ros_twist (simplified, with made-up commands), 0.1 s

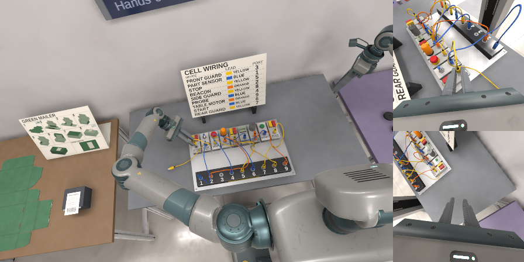R 601 -340 276, 0 30 -95, 71 -67 -21, 26. L 546 367 89, -32 -56 -77, -87 49 0, 14. Base. Camera 29 250 1163, 47 7 -88, -13 -98 -15

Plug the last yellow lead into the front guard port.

right_twist: {linear: {x: 0.000, y: 0.000, z: 0.000}, angular: {x: 0.00, y: 0.00, z: 0.00}}
right_gripper: {position: 0.026}
left_twist: {linear: {x: 0.000, y: 0.000, z: 0.000}, angular: {x: 0.00, y: 0.00, z: 0.00}}
left_gripper: {position: 0.000}
cmd_vel: {linear: {x: 0.000, y: 0.000}, angular: {z: 0.00}}
